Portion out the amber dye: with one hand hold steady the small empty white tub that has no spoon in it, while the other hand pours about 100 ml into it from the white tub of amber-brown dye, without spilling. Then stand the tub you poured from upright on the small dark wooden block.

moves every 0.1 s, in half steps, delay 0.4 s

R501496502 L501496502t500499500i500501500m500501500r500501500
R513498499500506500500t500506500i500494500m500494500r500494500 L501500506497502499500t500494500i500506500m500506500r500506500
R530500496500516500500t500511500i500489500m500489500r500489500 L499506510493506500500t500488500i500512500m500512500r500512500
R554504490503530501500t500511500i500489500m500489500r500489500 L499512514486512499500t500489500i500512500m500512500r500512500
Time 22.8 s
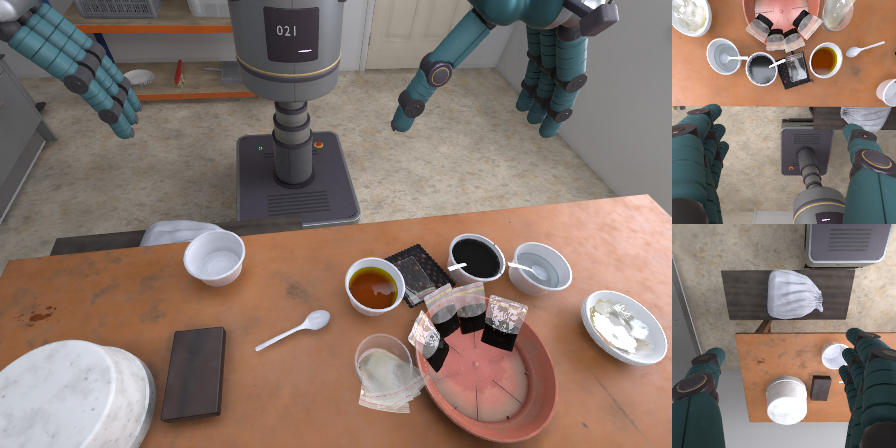C551 R389579368500600500598500517202t500381732i537616735m500616735r463616735e381417450 L558568368500600500402500482202t500620732i537383734m500383734r463383734e556420463

R574506485503544501500t500509499i500489499m500489499r500489499 L499518522480518498500t500490500i500511500m500511500r500511500
R596510479505556501500t500507499i500489499m500489499r500489499 L495524528476522498500t500493500i500510500m500510500r500510500
R612514477504564500500t500506500i500490500m500490500r500490500 L495528531471524498500t500494500i500504500m500504500r500504500
R620516472504568500500t500507500i500495500m500495500r500495500 L496530533469526502500t500494500i500504500m500504500r500504500
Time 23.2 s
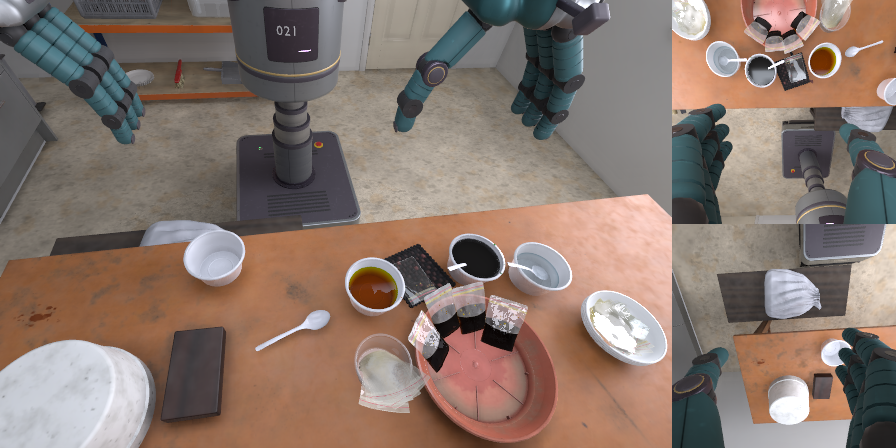C551 R393580367501600501600499509190t500389732i537608735m500608735r463608735e383417448 L558569369500600496401500485190t500611732i537393735m500393735r463393735e556419464

R623516473503570498500t500508500i500497500m500497500r500497500 L492530535470528504500t500501500
R624516475502570496500t500500501i500497500m500497500r500497500 L494532534471528505500t500492502i500508501m500508501r500508501
R619516475502570496500t500509502i500492501m500492501r500492501 L493532532469526506500t500499499i500501500m500501500r500501500
R609514476501562495500t500502499i500499500m500499500r500499500 L495530531473524509500t500494500i500502500m500502500r500502500
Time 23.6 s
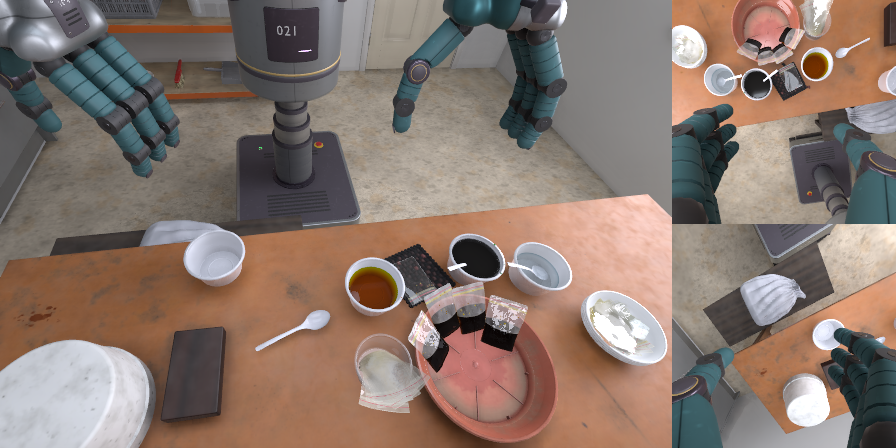C551 R414583362502600504593500464169t500397732i537595734m500595734r463595734e395420440 L556575373500597477400500503171t500602733i537402735m500402735r463402735e558413472

R593510481500552493500t500507500i500498500m500498500r500498500 L496524525477520509500t500487501i500506501m500506501r500506501
R577510485499546494500t500499499i500504500m500504500r500504500 L496522521480518509500t500500499i500499500m500499500r500499500
R573508486499544494500t500499499i500503500m500503500r500503500 L493522520483518510500i500497499m500497499r500497499e605560530
R572510484497542495500 L496522521483518510500i500495499m500495499r500495499e604566532
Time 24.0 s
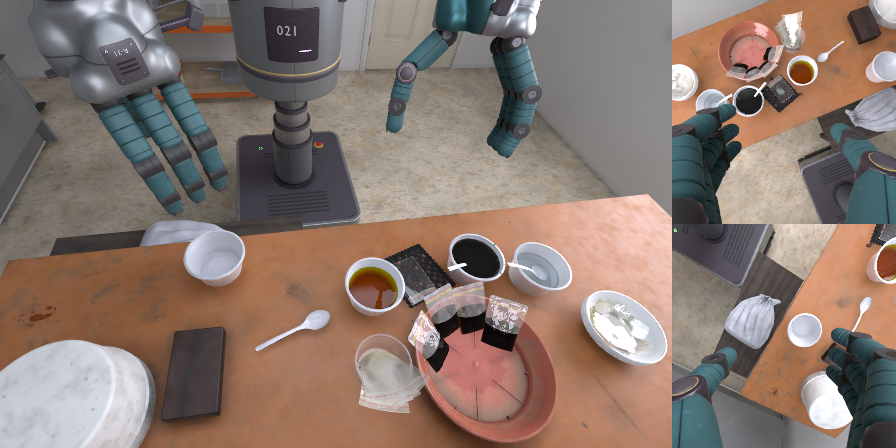C551 R440588356506600506560501420158t500403733i537590735m500590735r463590735e414425432 L555583379490590457403501524162t500598733i537407735m500407735r463407735e568412480

R573510483497542495500 L495522519484518512500e600570532
R575512486499546494500 L495524519482518513500e599578535
R582516482498550492500 L495526519478520515500e600588537
R590520480496554493500 L495528524477522516500e592592532
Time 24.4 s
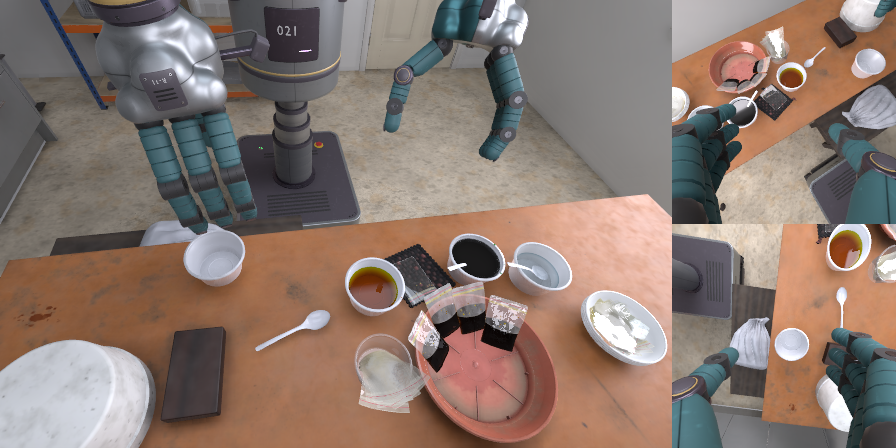C551 R458590352510599504527501404159t500405732i537592735m500592735r463592735e426429429 L554587382480582446407502537161t500596732i537406735m500406735r463406735e584420485

R600528481496560493500 L495528524479522516500e583592528
R608536479494566494500 L494528522480522518500e570590522
R608546479494570494500 L495524519483518514500e550576510
R608552479493572495500 L497518515488512511500e531554501
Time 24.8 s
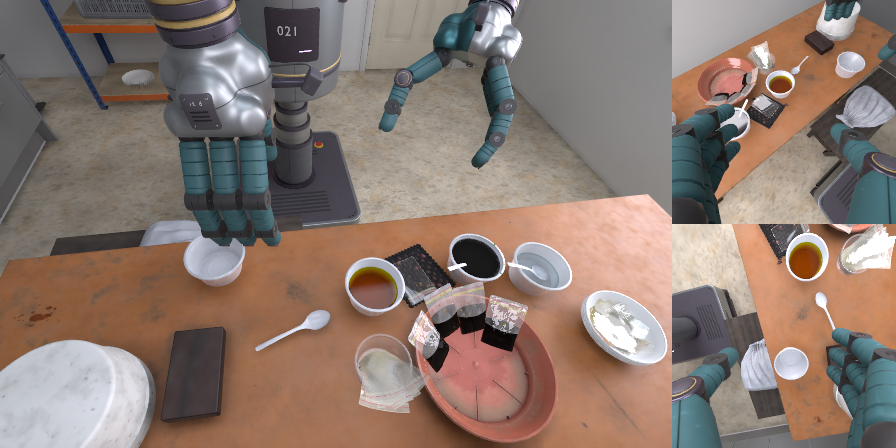C551 R476594347514599500489501401159t500405732i537593735m500593735r463592735e438433427 L553592386466572439414501550164t500598732i537405735m500405735r463405735e601432492

R604558479490570494500 L495506507e516532495
R598566482488568495500 L498502504499502503500
R583568484489562497500
R569566488489554497500
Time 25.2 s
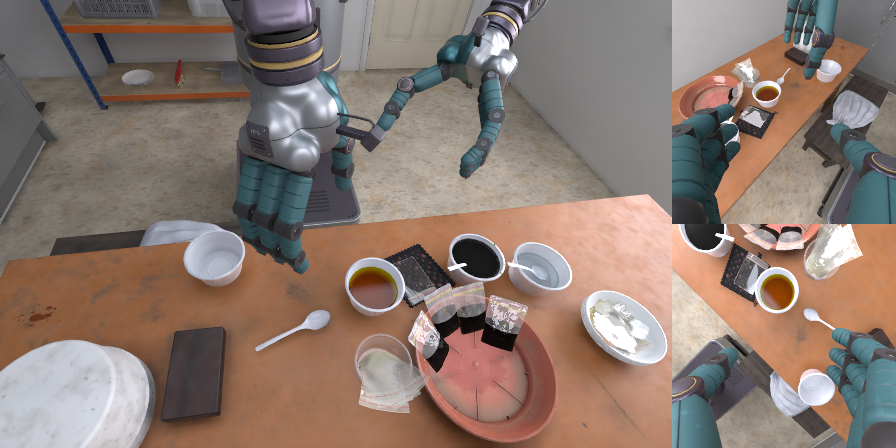C551 R499603342514599492441502420159t500405732i537593735m500593735r463593735e459441428 L552598389450559437422501563164t500598732i537405735m500405735r463405735e615448497

R548554491489542497500
R532538495490528499500
R515518498493514500500
hold
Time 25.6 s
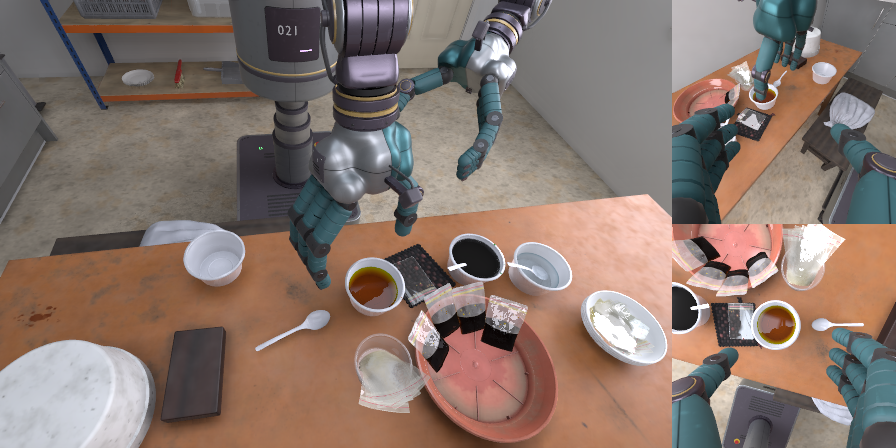C551 R519618337509598482409501459159t500405732i537593735m500593735r463593735e486457433 L552599390447557437423500564164t500598732i537405735m500405735r463405735e617452497

R496498500
hold
R497498502
hold
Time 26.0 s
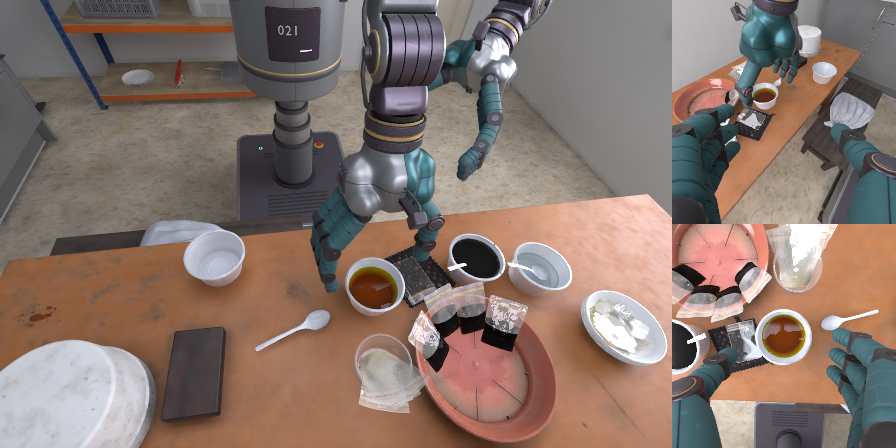C551 R526625336504597477402499478159t500405732i537593735m500593735r463593735e499469438 L552598390447557437423500564164t500598732i537405735m500405735r463405735e617451497

R497494502 L497494502
R495492503 L495492503
R495492503
hold
hold
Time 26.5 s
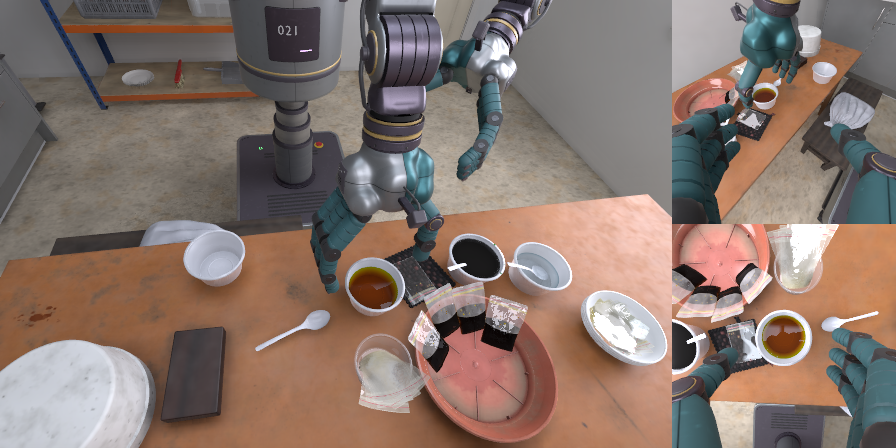C551 R526625336505597476403500477159t500405732i537593735m500593735r463593735e499469439 L552599390447557437423500564164t500598732i537405735m500405735r463405735e617451497

R497504499t500504500i500499500m500499500r500499500
R497514495t500507500i500496500m500496500r500496500
R499526491t500506500
R500536488t500503500i500496500m500496500r500496500
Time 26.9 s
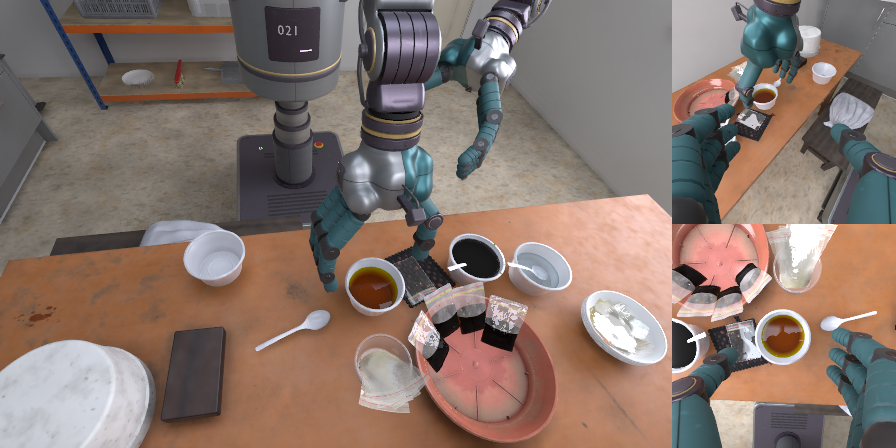C551 R525625336505597476403500477159t500405732i537593735m500593735r463593735e498468439 L551598390448557437423500564164t500598732i537405735m500405735r463405735e617451497

R502542487499500498500t500501500i500496500m500496500r500496500
R503544485t500504500i500496500m500496500r500496500
R502538487t500502500i500495500m500496500r500496500
R501528490t500505500i500493500m500493500r500493500
